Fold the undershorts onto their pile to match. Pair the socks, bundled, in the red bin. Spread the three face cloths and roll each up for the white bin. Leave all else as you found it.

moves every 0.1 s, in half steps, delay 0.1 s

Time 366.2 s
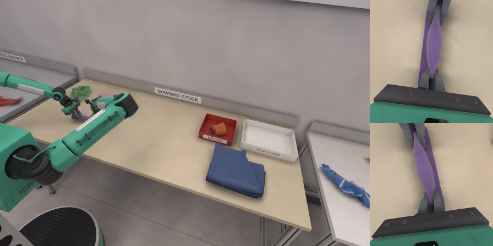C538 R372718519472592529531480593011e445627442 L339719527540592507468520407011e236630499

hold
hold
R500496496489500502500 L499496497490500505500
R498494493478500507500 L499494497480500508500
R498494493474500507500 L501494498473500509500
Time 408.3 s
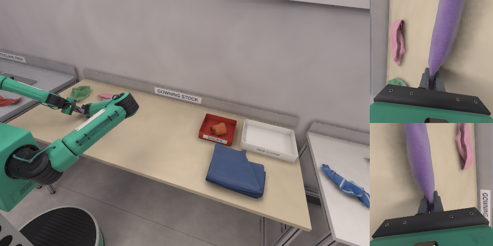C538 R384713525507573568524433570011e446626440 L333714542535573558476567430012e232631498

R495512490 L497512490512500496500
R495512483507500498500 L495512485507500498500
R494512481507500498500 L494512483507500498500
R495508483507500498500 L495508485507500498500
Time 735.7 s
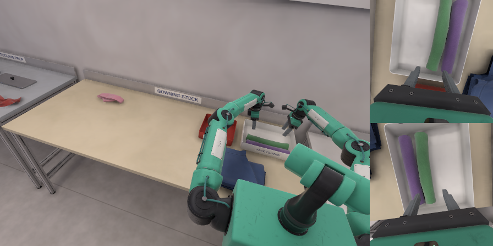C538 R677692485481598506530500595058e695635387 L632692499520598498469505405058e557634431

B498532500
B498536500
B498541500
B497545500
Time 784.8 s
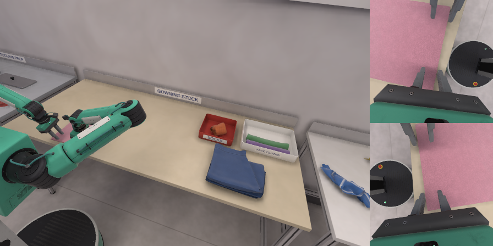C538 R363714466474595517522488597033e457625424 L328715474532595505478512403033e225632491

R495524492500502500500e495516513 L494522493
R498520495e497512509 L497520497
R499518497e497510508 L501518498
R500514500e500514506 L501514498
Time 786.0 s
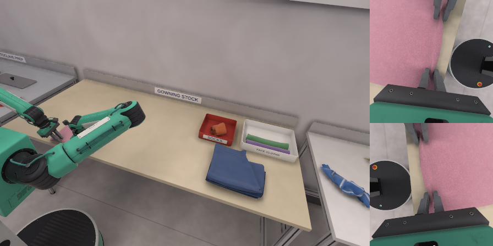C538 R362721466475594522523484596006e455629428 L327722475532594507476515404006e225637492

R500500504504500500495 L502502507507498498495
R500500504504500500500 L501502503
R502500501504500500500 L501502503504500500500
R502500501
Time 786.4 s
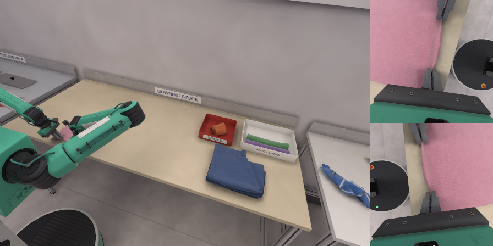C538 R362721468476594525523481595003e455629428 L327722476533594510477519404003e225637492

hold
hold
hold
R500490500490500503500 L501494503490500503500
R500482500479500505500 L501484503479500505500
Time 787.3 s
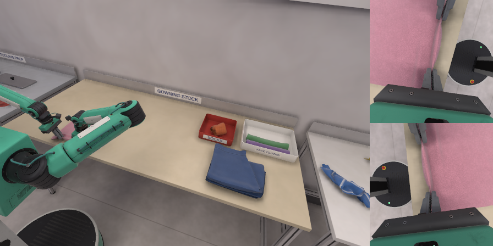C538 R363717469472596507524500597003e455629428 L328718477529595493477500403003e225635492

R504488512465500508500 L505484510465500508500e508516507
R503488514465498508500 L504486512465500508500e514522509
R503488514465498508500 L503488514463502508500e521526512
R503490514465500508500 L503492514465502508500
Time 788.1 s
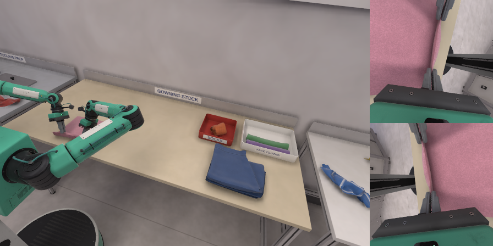C538 R364714475461585464521546586003e452640435 L329715483519585450479454414003e230643495

R505504517475500505500 L505504517474500507500
R504506518473500505500 L504506518475500505500
R505510517473500505500 L504508518475500505500
R505512517474500507500 L505510517472500507500
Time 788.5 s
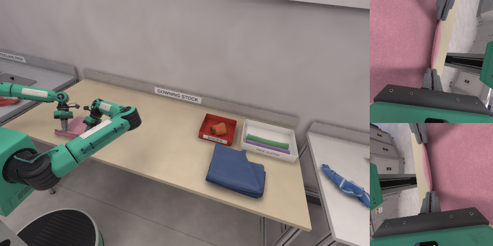C538 R365715479457575449518563576003e447645440 L330716487515575435481438424003e236649497

R505514517474500507500 L505514517472500507500
R503514516476500506500 L505514517476500506500
R501508509484500503500 L503508510486500503500
hold
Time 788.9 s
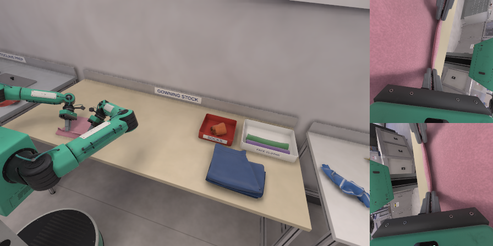C538 R366718483454561436515577563003e442653445 L331719491512561422485423438003e243656499

R501498496
L499498497500500500500
hold
hold
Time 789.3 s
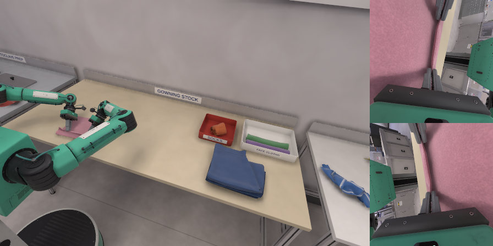C538 R366718483454560434515578561003e441654446 L331719492512560421485422439003e244657499

hold
R499498497
R499498497500500500510 L499498497500500500510
R498494495500500500508 L500494496500500500508
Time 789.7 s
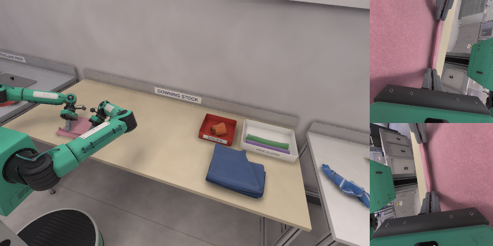C538 R366718483454560434515578561008e441654446 L331719492512560421485422439003e244657499

R497486490500500500510e499502502 L498486489500500500513e502488501
R498482489e503490497 L499482487e501488503
R500484489503500499513 L497484490502500501522
R499488491 L496490492
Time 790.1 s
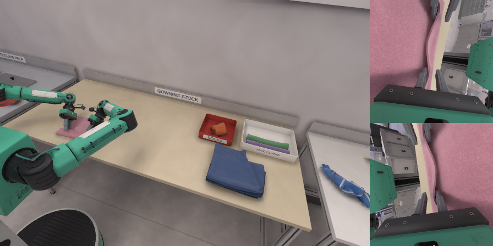C538 R366716482454560434515578561033e442653445 L331717490512560421485422439033e243655499

R500490496 L500490496
R500498500511500498500 L500498500512500496500
R502504507530500494500 L502504505531500492500
R502508511544500491500 L504506512544500491500
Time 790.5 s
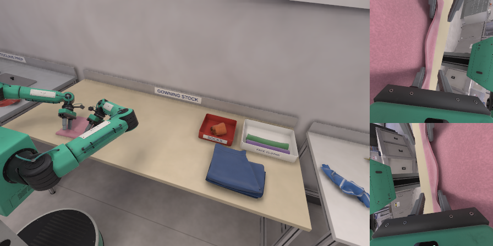C538 R366715482456567441517571569034e444649443 L331716491513568427483429431035e240652498

R505508515547500490503 L505508515547500490503
R506510519545500489500 L506510519545500489500e479466492
R505510521545502489500 L505510521543500488500
R503508520542502490500 L505508521542500490500
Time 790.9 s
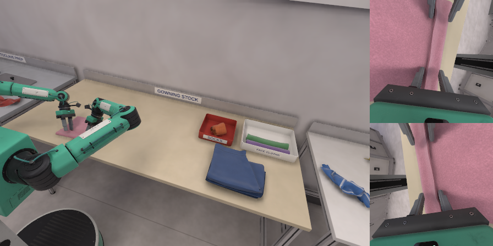C538 R367718486461585464521547586037e447644440 L332718494518584450479453414038e236646497

R505506521542500490500e510468485 L505506521542498490500
R506496519538500490500e507466486 L504498518538498490500
R503484516530500494504e507470486 L503486514531500492504
R504474512524500494500 L503472514525500495500
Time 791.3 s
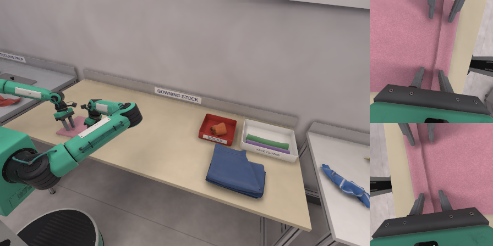C538 R368718490467594490523519596037e450636436 L333719499525594476477481405039e232640495

R504462512524500494500 L503462514523500496500
R503460510524500494500 L503462510524500494500
R502466507523500496509 L500466504524500494509
R500478500518500496500 L500476500518500496500
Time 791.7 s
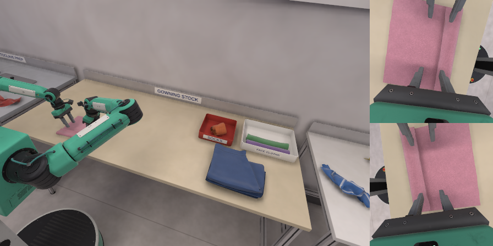C538 R369711493471596506523501597050e451629432 L334712501529595492476499403050e230634493

R498490489510500497507 L497488490510500497507
R494496476504500500500 L496496477505500498500
R492498463504500500507 L490498464504500500507e496488494
R488496451504500500500 L488498451504498500500
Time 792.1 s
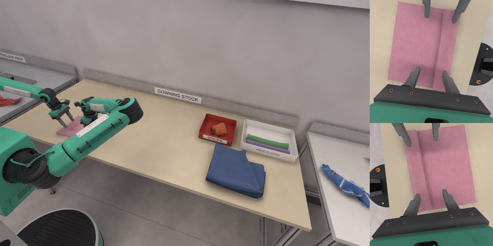C538 R368709490473595513523493597065e453626430 L333710499531595499476507403065e227631491

R486496441504500500500e503480486 L487498442504498500500
R490498453503500499500e502484490 L490498453503500499500
R496498477 L493498478
L498500495
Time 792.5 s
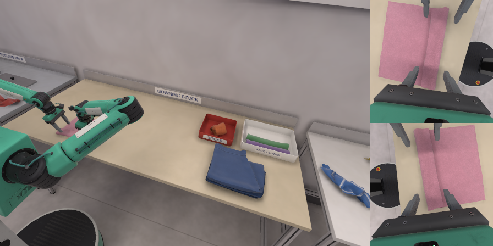C538 R366708480473595516523490597064e454622426 L331709489531595502477510403065e225628490

R500500500
hold
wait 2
R499498497
hold
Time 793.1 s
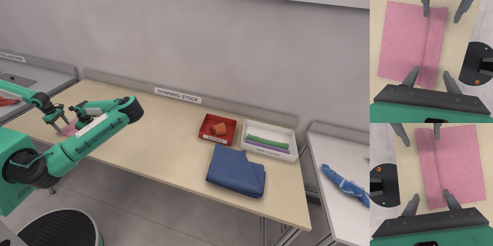C538 R365709480473595516523491597064e454622426 L331710489531595502477509403065e225629490

R499498497
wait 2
R498524489510500497468 L498524489511500498468
R494548481518500496500 L496548482518500496500
R495550483514500497500 L497550484514500497500
R498538493 L498538493504500500488
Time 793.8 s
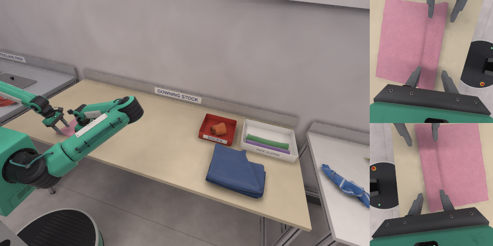C538 R365714479475594522523484596033e453623427 L330715487532594508477516404043e225630491

R499526497 L501528498
R501518498499500502494 L501518498498500499495e507508505
R500508500500500500500 L500508500501500498500
R501502503503500499496 L499500502503500499496
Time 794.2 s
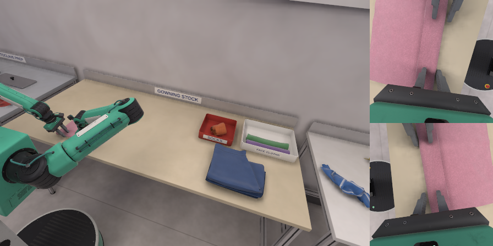C538 R365720478475594524523482596026e453626429 L330721487533594509477518404026e227634492

R501498503 L500500504504500500500
R502498505503500499494 L502498505502500501494
R502498505497502501500 L500498504495500502500
R500496504490502503494e494498504 L500498504490500503494
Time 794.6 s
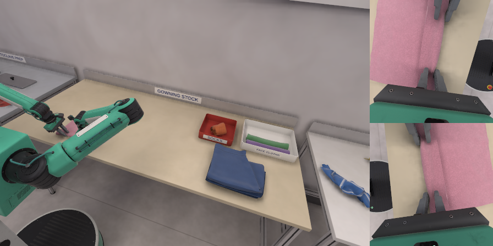C538 R365721479476594525523480595016e453626429 L330721487533594511477520405017e227633492

R501496503486500503500 L500496504486500503500
R501496503486498503497 L501496503486500503497
R501496503489500502500 L501496503489500502500
R501496503490500503497 L501496503490500503497
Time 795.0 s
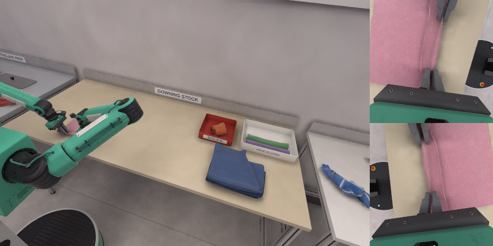C538 R365720480474595517523489597006e453626430 L331721489531595503477511403008e227633492

R499496502490500503500 L500496500491500501500
R499498502491500501500 L500498500493500502500
R500498500493500502500 L500498500493500502500
R500498500493500502500 L500498500493500502500
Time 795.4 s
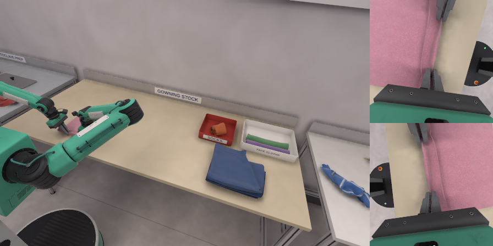C538 R365720481472596510524497597004e453628431 L331720489530595497477504403006e227634492

R501498498 L501498498495500502500
hold
hold
hold
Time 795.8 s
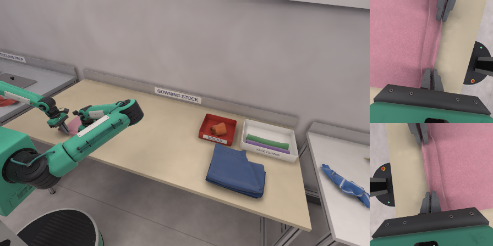C538 R365720481472596507524500597004e453629431 L331720490529596493476500403006e228635493

R500490500489500502500 L498492499489500502500
R502482501479500505500 L499484502479500505500
R501482503474500507500 L500482504474500507500e511506506
R501486503472500507500 L501486503472500507500e514510507
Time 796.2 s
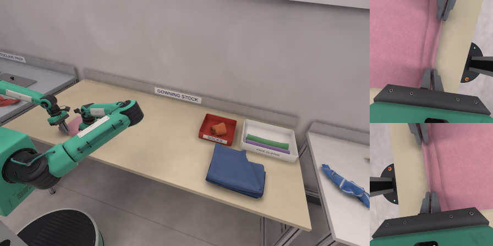C538 R366717481469595498524510597004e453630431 L331718490527595484476490403006e228636493

R502490505470500506500 L501488503470500506500
R502492507467500507500 L500490504469500508500
R501492509467500509500 L503492510467500509500
R503492510467500509500e476530530 L502492511467500509500
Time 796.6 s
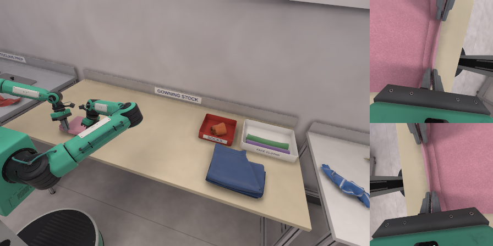C538 R366715483464590477523533592004e451635435 L331716491522591463478468408006e231639494

R504492512467500507500e474526529 L504492512467500509500
R503492514467498507500e472530530 L504492512467500507500
R503494514469498508500e469536533 L503494514467500507500
R503496516469500508500e467536532 L503494516469500508500
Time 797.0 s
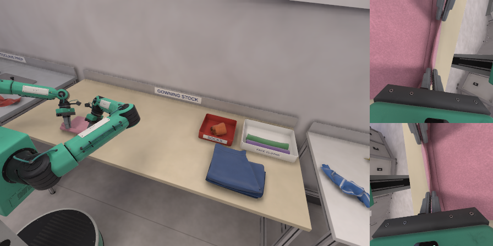C538 R367714486459580456519555581004e446641440 L332715495517580442480445419006e237644497

R505498517470500506500 L504496518470500506490
R506496519470500506500 L504496518470500506500
R505496521470500506500 L506498519471500509500
R504498518472500507500 L504498518474502507500
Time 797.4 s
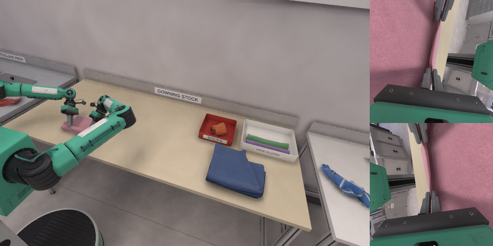C538 R368713491455566440516572567004e440648446 L333714499513566426483428433005e244651499

R503500510483500505500 L502498511482502504500
L501500503493500502500
R500496496500500500500
hold
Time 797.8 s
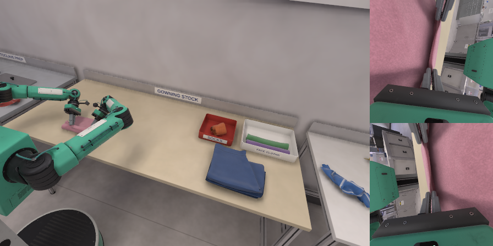C538 R368714493453558433514579559004e435653450 L334715501511558419485421441005e250655500

L499498497
R502500501 L500498500
R504500508 L502498507
R503500514 L503498514
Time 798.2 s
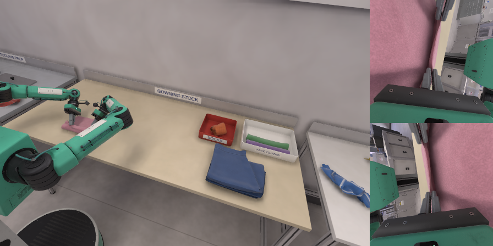C538 R368714493453558434514579559004e435653450 L334715502511558419485421441005e250655500

R505500517 L504500518
R505500517 L503502516
R504504512 L504504512499500502500
R503508510 L503506510
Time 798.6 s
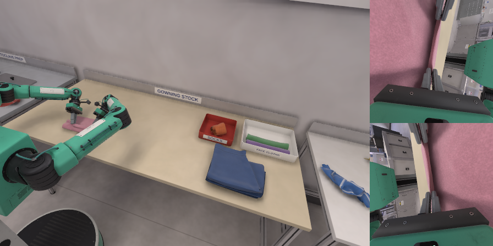C538 R369714497453558434514579559004e432654451 L335715506511558419485421441005e253656500

R504514508 L502512507
R502516505 L502516507
R501510503 L501512503
hold
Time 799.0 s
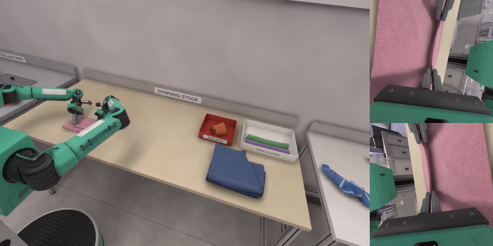C538 R370717499453558434514579559004e430656453 L335718508511558419486420441005e256658501

hold
hold
R498500493 L498500493
R498502489 L497502486e502498501
